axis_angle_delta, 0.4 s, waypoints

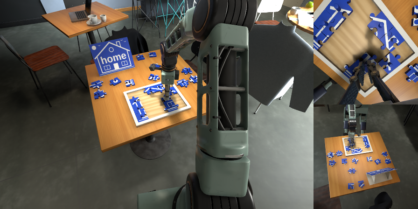R 570 -25 52, -1 -1 -100, 97 -25 0, 11. Base. Camera -3 123 663, 64 -10 -76, -16 -99 0

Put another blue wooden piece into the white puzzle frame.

position: 0.0 0.0 -1.1; rotation: 0.24 -0.88 -0.41 0.1; gripper: 3.1
